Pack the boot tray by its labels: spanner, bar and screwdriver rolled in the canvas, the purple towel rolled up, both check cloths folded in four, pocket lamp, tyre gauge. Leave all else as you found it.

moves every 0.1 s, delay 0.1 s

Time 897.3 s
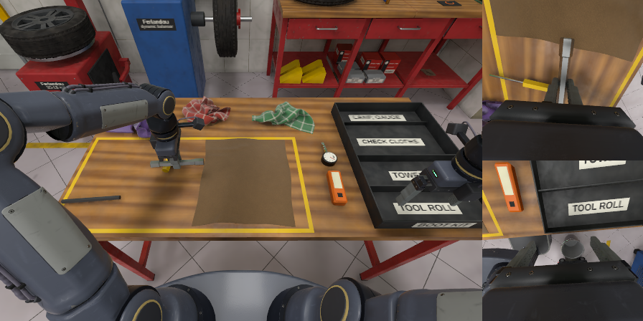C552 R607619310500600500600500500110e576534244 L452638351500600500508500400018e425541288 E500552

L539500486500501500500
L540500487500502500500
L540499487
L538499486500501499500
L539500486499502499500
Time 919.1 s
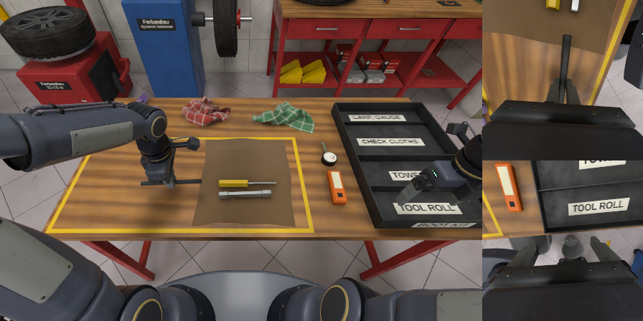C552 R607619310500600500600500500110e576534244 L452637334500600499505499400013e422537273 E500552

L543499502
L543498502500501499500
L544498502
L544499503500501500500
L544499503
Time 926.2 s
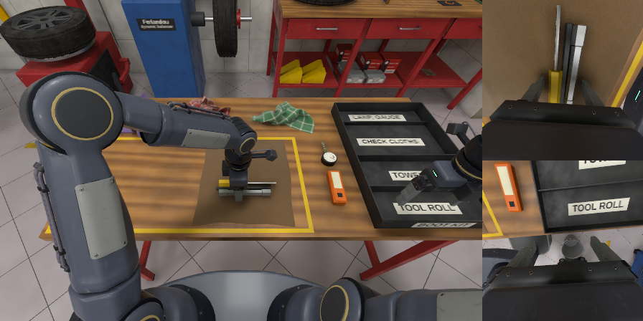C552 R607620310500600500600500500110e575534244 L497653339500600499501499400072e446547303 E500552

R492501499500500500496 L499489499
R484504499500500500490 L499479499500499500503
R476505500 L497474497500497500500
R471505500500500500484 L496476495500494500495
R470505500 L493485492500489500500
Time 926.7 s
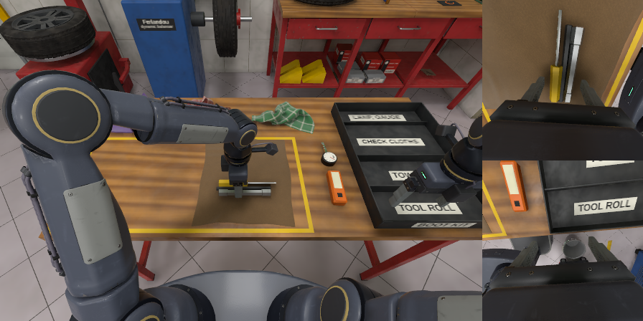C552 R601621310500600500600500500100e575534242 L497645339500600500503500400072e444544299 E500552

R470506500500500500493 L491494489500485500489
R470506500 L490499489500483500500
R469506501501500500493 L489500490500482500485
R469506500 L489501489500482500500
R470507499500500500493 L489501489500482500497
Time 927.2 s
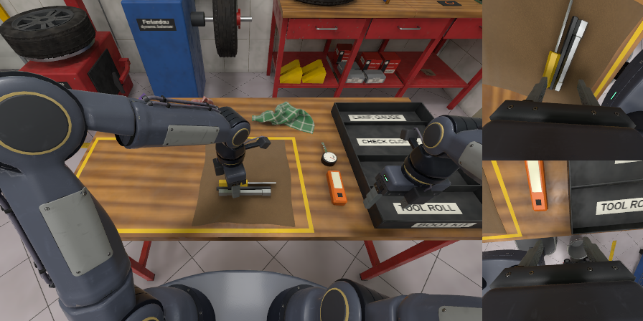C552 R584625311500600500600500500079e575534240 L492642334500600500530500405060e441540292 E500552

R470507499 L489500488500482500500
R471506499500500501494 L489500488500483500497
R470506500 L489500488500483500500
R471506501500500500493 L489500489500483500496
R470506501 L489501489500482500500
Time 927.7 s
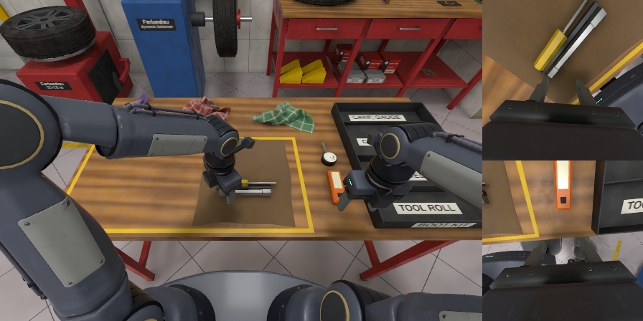C552 R568629311500600500600500500066e577534242 L486642328500600500560500420054e439537286 E500552

R469506500500500501493 L489501489500482500497
R470506500 L490500488500483500500
R471506500501500500494 L490500488500483500496
R471506500 L490500489500483500500
R470506500500499500493 L489501489500482500497
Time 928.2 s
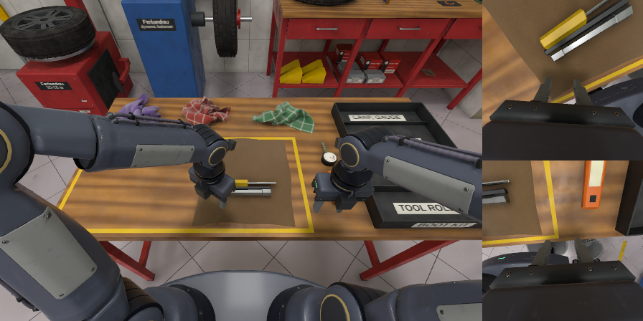C552 R552633312500600500600500500046e579534250 L481643322500600500584500445043e437535280 E500552

R470507499 L489501489500482500500
R472508500500500501494 L489501489500483500497
R475510500 L489500489500482500500
R479512500 L490500488500482500496
R485517500 L491501489500483500500
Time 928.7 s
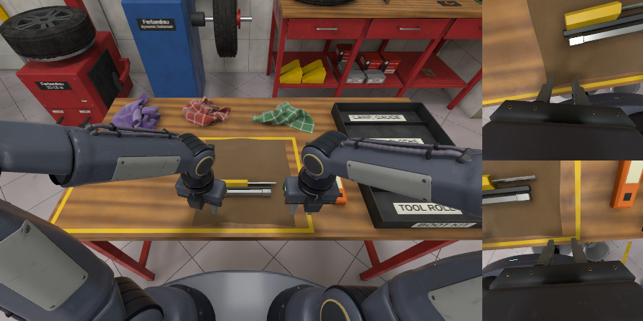C552 R537637312500600500600500500033e578535263 L475643317500600500597500477037e434534274 E500552

R490522500 L491503490500484500500
R496523500 L493510492500489500500
R499522499 L496518495500494500500
R500517499 L499519498
R500511499 L500515499
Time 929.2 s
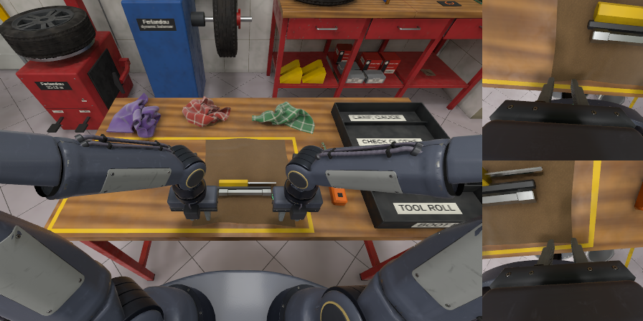C552 R532649313500600500600500500033e576537276 L471648312501600500600499501033e434533273 E500552

R500505498 L500508499
hold
hold
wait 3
L501499500
hold
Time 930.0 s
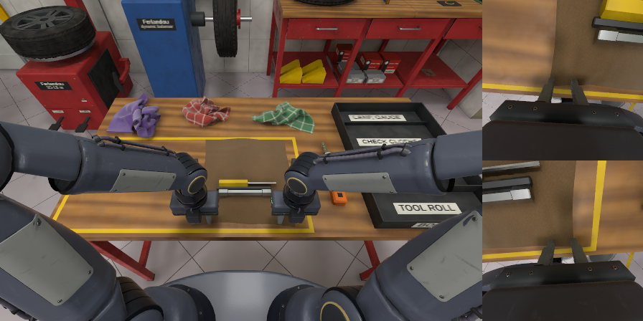C552 R532652312500600500600500500033e575538278 L471652312501600500600499501033e436534276 E500552

hold
hold
R500502499 L500502499
R500505499 L499505499
R500506499 L499506499
R500505500 L500505499
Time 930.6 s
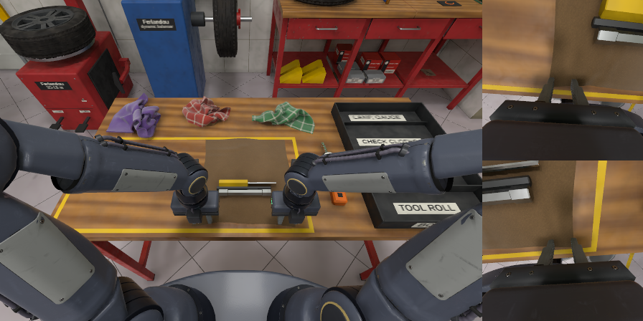C552 R532653312500600500600500500033e575538279 L472653313501600500600499501033e436534277 E500552

R500503500 L500504499
hold
hold
R499502499500500500493 L501504499500500500493
R498502499500500500490 L502503498500500500490
R498502500 L502503498
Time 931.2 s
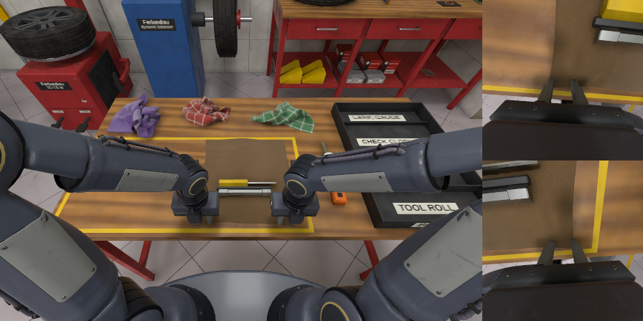C552 R532654313500600500600500500033e575538281 L472654313500600500600500501033e437534278 E500552

R498502500 L502503499499500500490
R498502500500500500490 L502503499499500500492
R498502499500500500490 L502503499500500500490
R498502499 L502503498
R498502499500500500495 L501503498500500500495
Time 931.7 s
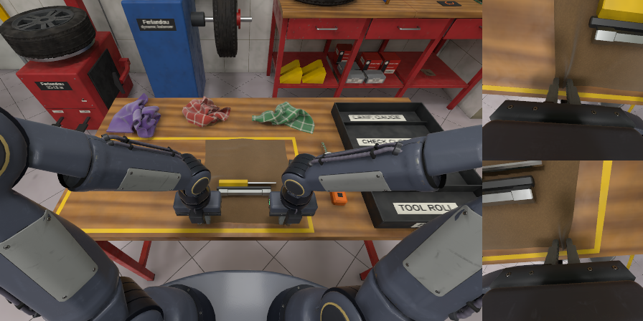C552 R530654313500600500600500500014e574538281 L473654313500600500600500501014e438534278 E500552

L501503499
R499502499500500500497 L501503499500500500497
R498502499 L502503499
R498502498
R498502498 L501503499
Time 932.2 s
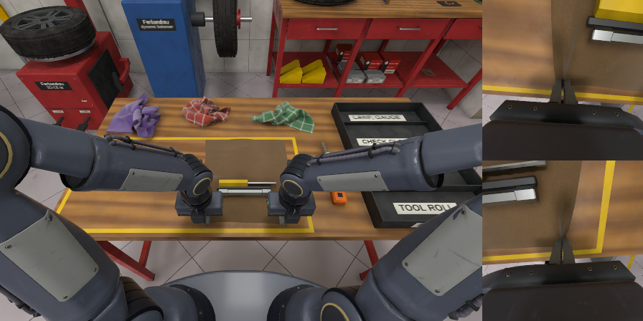C552 R529654313499600500600501500003e574538282 L474654313500600501600500501004e438534279 E500552

R498502499 L502503499
hold
hold
hold
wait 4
R499496500 L500497499
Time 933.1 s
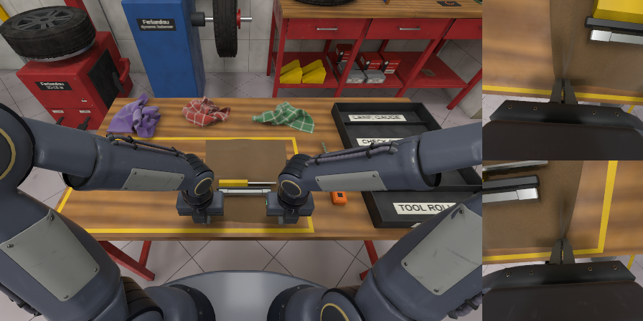C552 R529654313500600500600500500003e573538282 L474654313500600500600500501004e439534279 E500552

R499490501499500500500 L500491500499500500500
R499485504496500500500 L501486503495500500495
R500482507492500500500 L501482506492500500500
R500483509489500500500 L500482508489500500500
R500484509488500500500 L500483509487501499500
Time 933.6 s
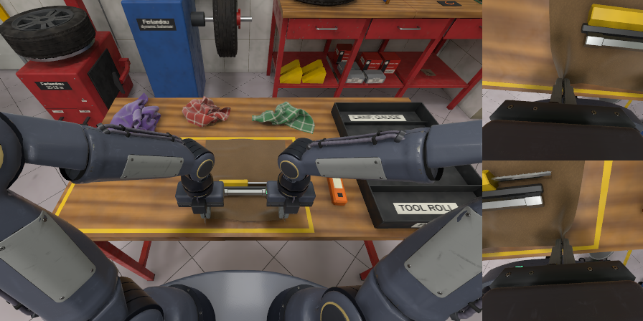C552 R529647315500600491600500500003e574538281 L475647315500600492600500501003e437535278 E500552

R500485511487500500500 L500484512487501499500
R501486513487500500500 L499486513487500500500
R501487515487500500500 L499488515487500500500
R500489516487500499500 L499490516488500500500
R500491517487500499500e497517530 L499492517487500500500
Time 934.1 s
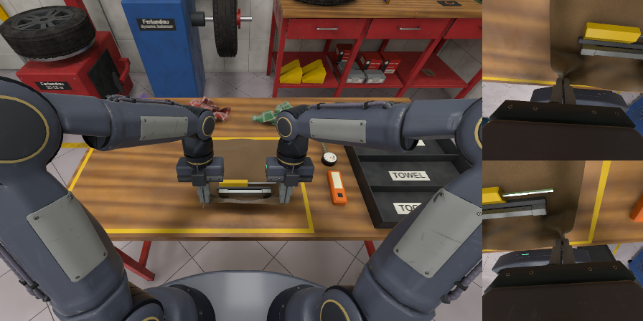C552 R529639323500595467600500500003e574543290 L474639322501594467600499501002e438538287 E500552

R500492518487500500500 L500494518487500500500
R501495518487500500500 L500496518487500501500
R501498518487500500500 L500498518487500500500
R501500518488500500500 L499501518488500500500
R500502518489500500500 L499503518489500500500
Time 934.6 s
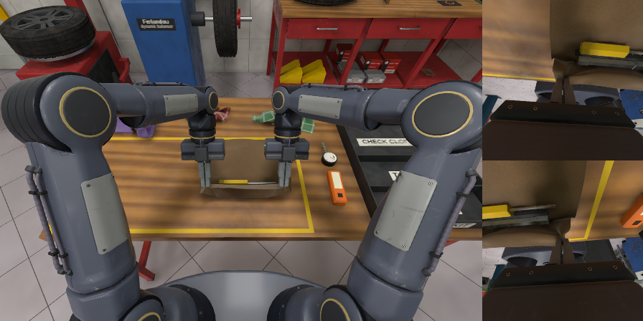C552 R529636333500583445600500500003e571553306 L474637333501583445600499501002e443547303 E500552

R500504518489500500500 L500505518489500500500
R500507517489500500500 L500507517489500500500
R500509516489500499500 L500509517490500500500
R499510516490500499500 L499511516490500500500
R499512514492500500500 L499511513491500500500
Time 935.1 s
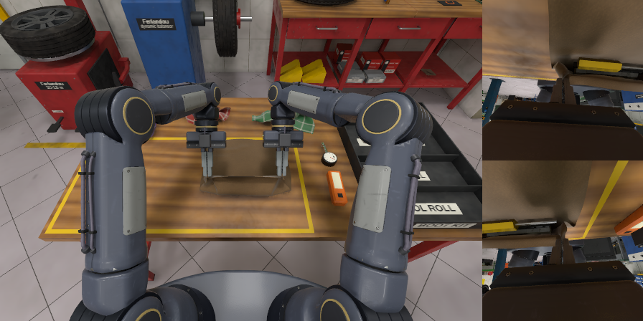C552 R529640343500570428600500500003e565568320 L474641343501570429600499501002e448562318 E500552

R500512510493500500500 L499510510493500500500
R500510505494500500500e477513509 L500508507495500500500
R499507504e464500503 L500506505497500500500
R499501503e474497500
Re490500501
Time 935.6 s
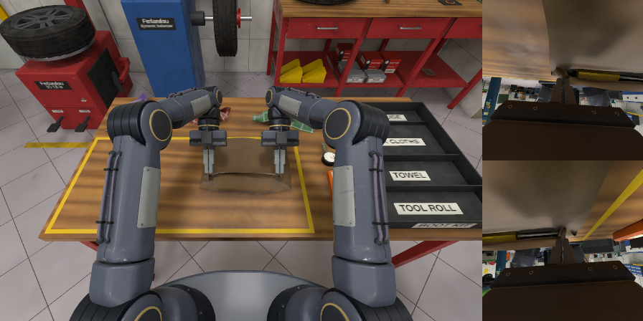C552 R529645348500562421600500500003e554576327 L474645348501562421600500501002e451575326 E500552

hold
hold
hold
R500503502501500500500 L500503503501500500500
R501506505503500500500 L500506506503500500500
R501506507504500500500 L499507507503500500500
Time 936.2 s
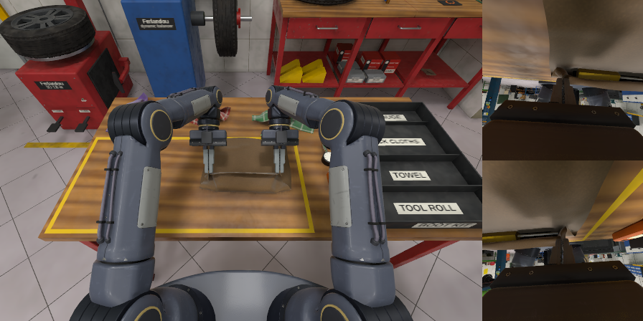C552 R529645349500562422600500500003e551576327 L474646349501562422600499501002e452576327 E500552

R501506506503500500500 L498506506503500500500
R501507504502500500500 L499507504
R501508502 L500507502
L499504500501500501500
L499501499
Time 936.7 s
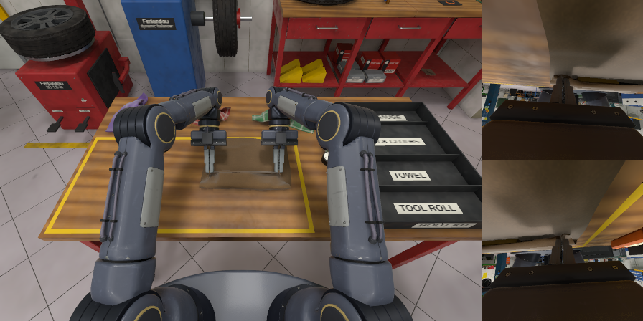C552 R529649352500566425600500500003e551578328 L474650352501565424600499501002e452579328 E500552

hold
hold
R500500499500500499511 L499500499500500500515
L499500499500500500512
hold
hold
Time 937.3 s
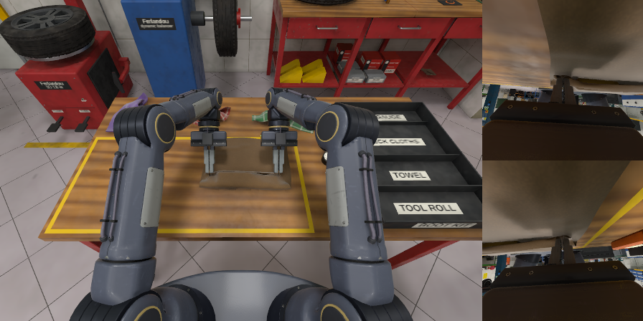C552 R529650352500566424600500500011e551579328 L474650352501566424600500501002e452579328 E500552

R500499499
hold
hold
hold
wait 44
R501498505504500500505 L500499504503500500505
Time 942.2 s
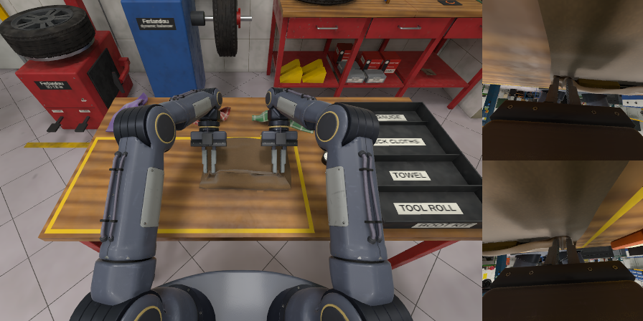C552 R529650352500566424600500500014e551579328 L474650352501566425600500501014e452579328 E500552

R502497511507500500506 L500497510507500500500
R502496517511500500500 L499495516511500500500
R502495520514499500510 L498495520514500500510
R503493521515499500500 L498493521515500500500
R503491520515500500505 L500490519515500500504
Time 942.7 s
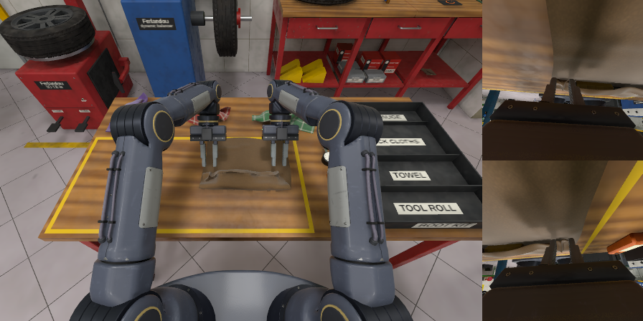C552 R530648359500576436600500500024e551576326 L473649359501576435600500501024e452576326 E500552

R504489519515500500500 L501489518515500500500
R505488518515500500504 L501490517515500500505
R504490518514500500500 L501491518515500500500
R503493519514500500500 L501493519515500500500
R503496519515500500500 L501496522515500500500
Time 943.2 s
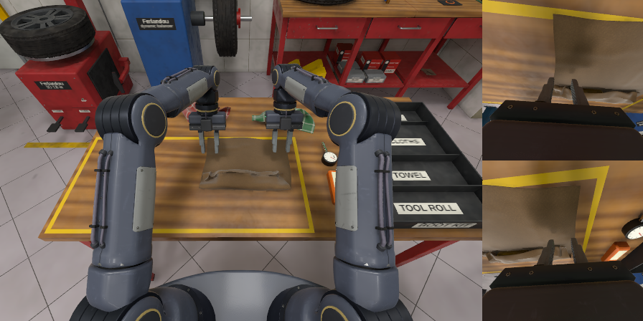C552 R532644369500590457600500500033e553568322 L473644368501590456600500501033e452567322 E500552

R503497519515500500500 L501498522515500500500
R502500519515500500500 L501499522515500500500
R503502519515500500500 L501501522514500500500
R503502517514500500500 L501502521513500500500
R503501515512500500500 L501502518512500500500
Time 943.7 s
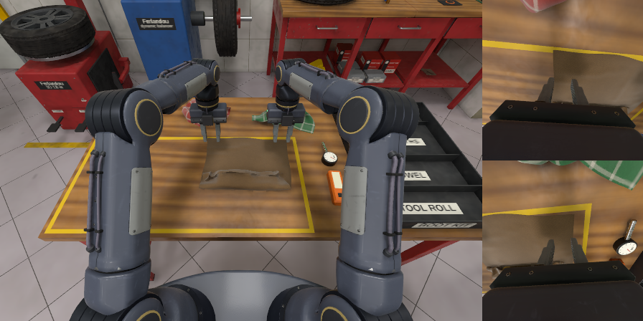C552 R533643380500598483600500500033e554562318 L474643381501599483600499501033e452563319 E500552

R502501511508500500500 L500500513509500500500
R501500508506500501500 L499500509506500500500
R501500504 L500500505503500500500
L500499501
hold
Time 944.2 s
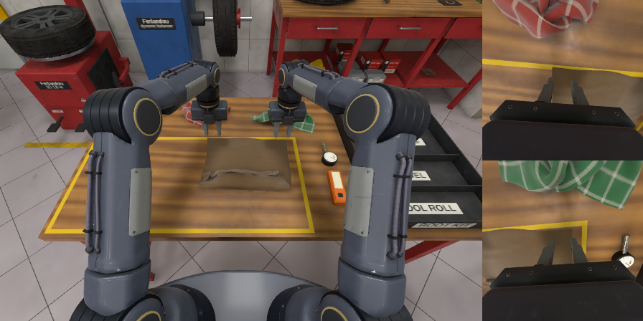C552 R535643387500600500600500500033e556560316 L474644389500600499600500501033e452562318 E500552

R499499499
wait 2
L500500498
R500500498
hold
R500499499
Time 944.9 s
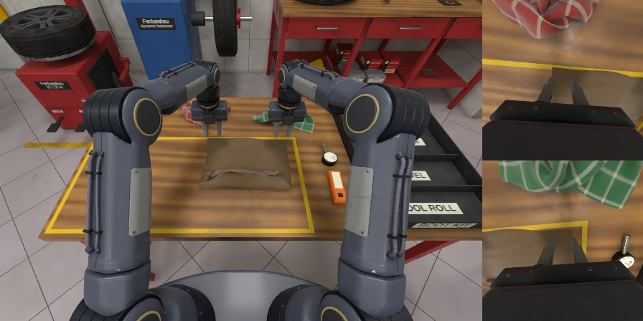C552 R535644387499600500600501500033e556560316 L474644389500600500600500501033e452562318 E500552

hold
hold
R497498492500500499503 L501498492501500500505
R495497485500500499507 L503497484501500500507
R494496478501500500500 L505496476500500500500
R494496474501500500511 L506496472500500500511
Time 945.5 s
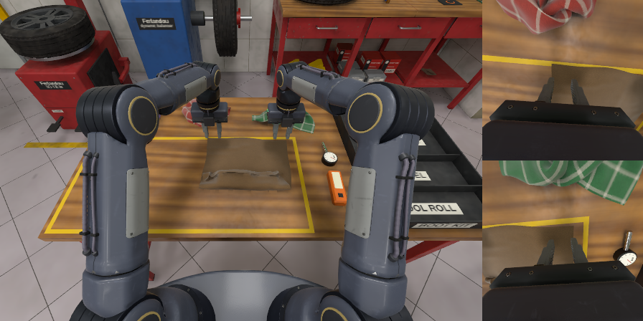C552 R534643385500600499600500500033e555557314 L474644387500600500600500501033e451559315 E500552

R494495472500500500500 L507495470
R493494471500500500505 L508495470500500500505
R493494471 L507496471
R492495471500500500504 L506496470499500500504
R492496471 L506495470
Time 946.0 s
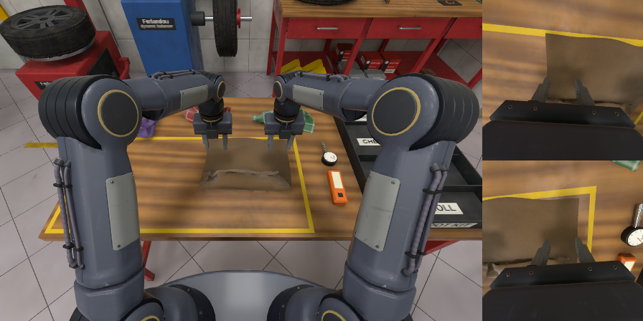C552 R530641369500600501600500500050e557548304 L479642370500600501600500501049e450549305 E500552

R492496471499500500505 L505495470500500500505
R492496470 L506496469
R493497471 L506497470
R493501472 L507500471
R493506474 L507505472
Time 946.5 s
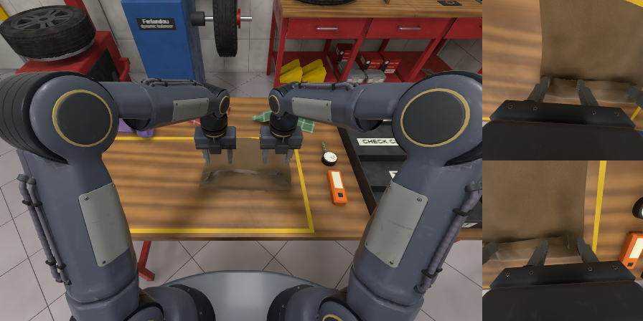C552 R526639354500600500600500500059e559541294 L482640354500600500600500501058e448542295 E500552

R495510479 L506510478
R497512486500500501504 L504513484500500500505
R498512493 L502512492
R499510497500500500500 L501509497
R500505499500500500497 L500505499
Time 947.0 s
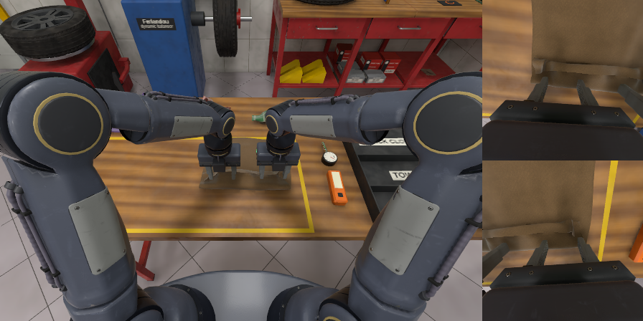C552 R523645345500600500600500500063e558540292 L485645344500600500600500501060e449540292 E500552

R500501499500500500500 L500501500500500500497
hold
R500500499500500500507
L500500499500500500507
hold
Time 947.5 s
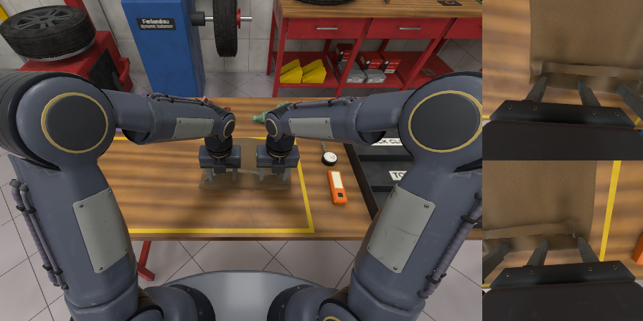C552 R523646344500600500600500500060e558540292 L485647344500600500600500501060e449540293 E500552

hold
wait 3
R499500503 L500499502
R499501506 L500499505
R500502509 L500500509
R501503511 L501499511
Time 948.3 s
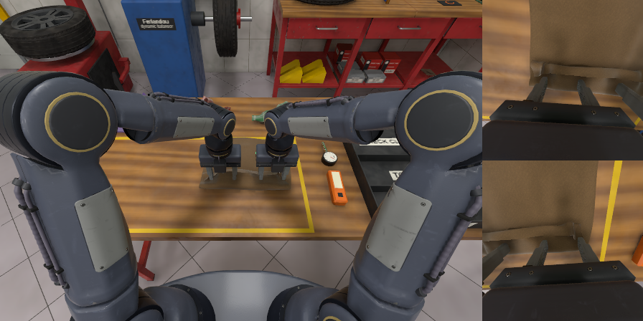C552 R523647346500600500600500500060e558541294 L485647346500600500600500501060e450541294 E500552

R501504512 L501500512
R500504511 L500501512
R499503511 L500503511
R500503511 L500505511
R501504511 L500506510
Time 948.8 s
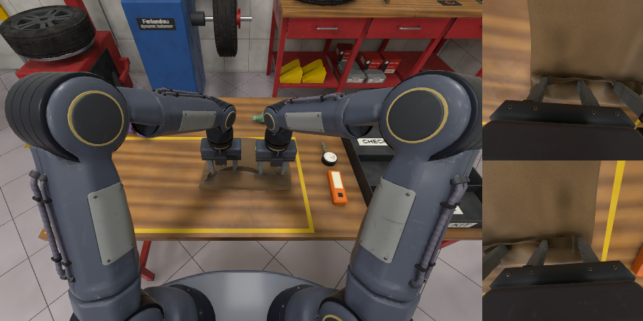C552 R523649353500600500600500500060e556544299 L485648352500600500600500501060e451544298 E500552

R500505511 L500509509
R500504510 L499510508
R500503510 L499507509
R499502509 L500503509
R499501509 L500502508
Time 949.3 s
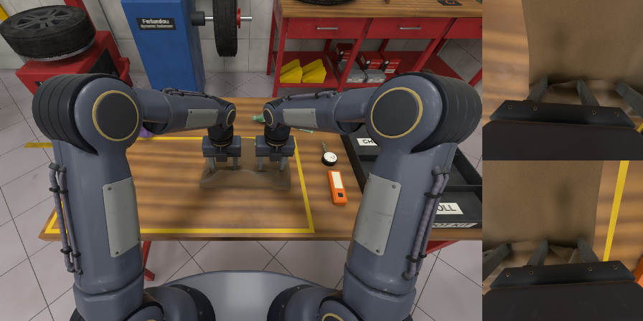C552 R524652359500600500600500500060e555547303 L485651358500600500600500501060e453547303 E500552

R499501507 L500500507
R500500504 L500499504
R500500501 L500499502
R500499500
hold
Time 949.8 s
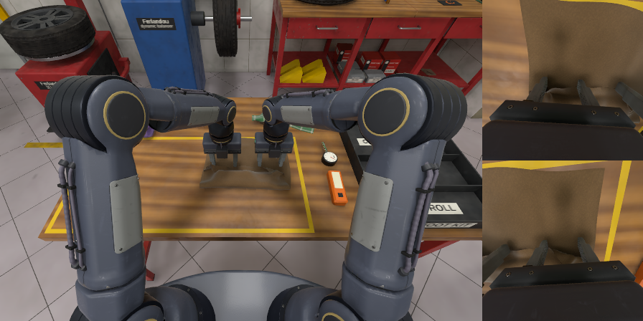C552 R523652362500600500600500500060e554549305 L485652361500600500600500501060e453549305 E500552

hold
R502493503 L499493503
R504486507500500500503 L497486508500500500497
R506483513 L494483514
R508485518500500500490 L492485520500500500489
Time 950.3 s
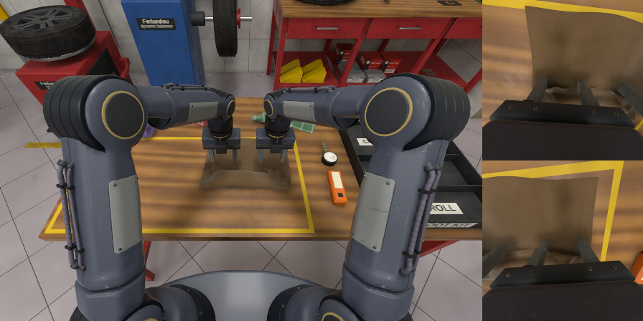C552 R524649364500600500600500500060e554549305 L485649364500600500600500501060e453549305 E500552

R510492523 L490493525
R513498527500500500479 L487499529500500500492
R514501529 L486501531
R513501527501500499483 L488501530500500500495
R512500524 L490501526
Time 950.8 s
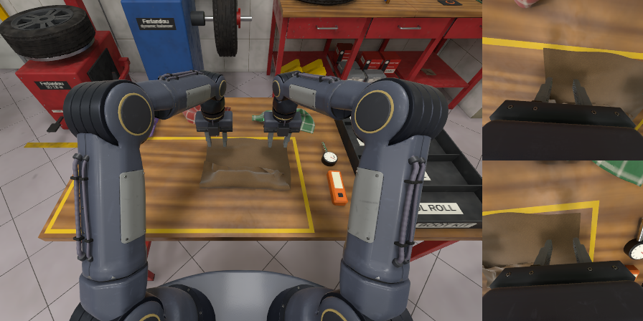C552 R531646379500600499600500500036e555554311 L478646380500600500600500501036e452555312 E500552

R510500521500500500497 L491501523501500500497
R507500516 L492500518
R504499511 L494499511
R502499505501500500500 L497499504
L499499501500500500500
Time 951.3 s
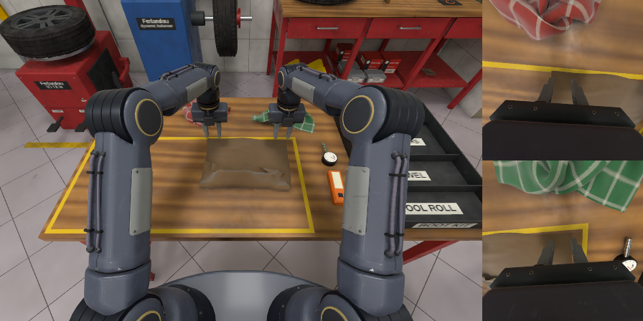C552 R535646389500600499600500500033e555561317 L474646390501600500600499501033e452563318 E500552

hold
hold
L504499492500500500503
L507498484500500500508
L510496477
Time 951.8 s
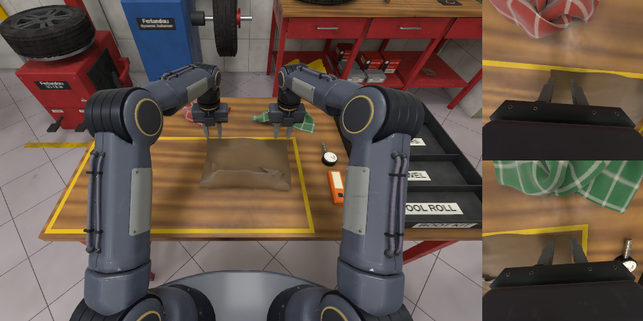C552 R535646389500600500600500500033e555561317 L475646388501600500600499501033e452563318 E500552

L513495473500500500507
L516495471
R500499499 L517495470500500500505
L516495470
L515495470500500500505
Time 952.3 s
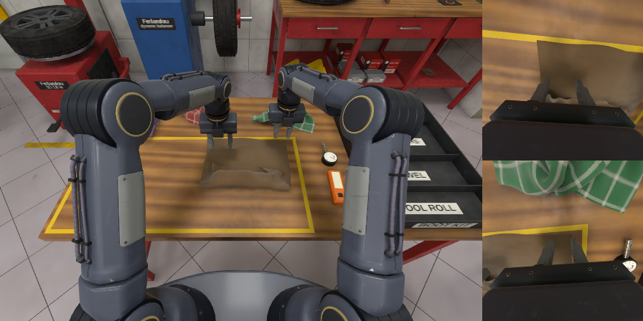C552 R535646389500600500600500500033e555561317 L483644373500600500600500501050e453553310 E500552

L515495470
L516495470500500500504
L515495471
L513497472
L508503475
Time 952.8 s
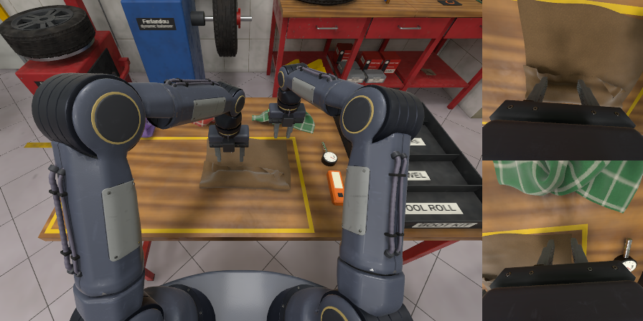C552 R535646389500600500600500500033e555561317 L491642358500600500600500501059e454545300 E500552

L504508480
L501510488
L500510495
L499507498
L499503499
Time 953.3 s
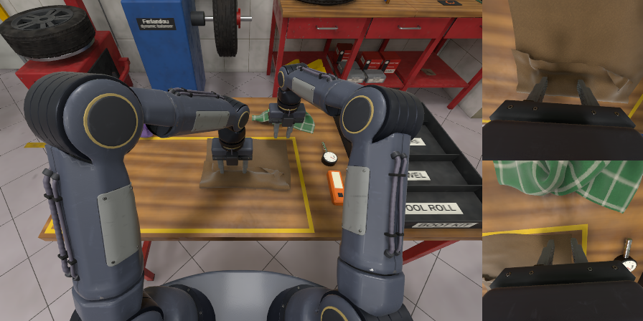C552 R535646389500600500600500500033e555561317 L493646351500600500600500501059e455544298 E500552

L499502499
L500502499
hold
hold
hold
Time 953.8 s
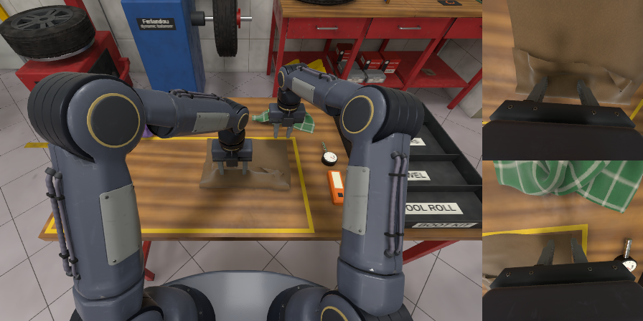C552 R535646389500600500600500500033e555561317 L493648351500600500600500501059e455544298 E500552

L500500497
L500500495
L500500493
L500500492
L499500492
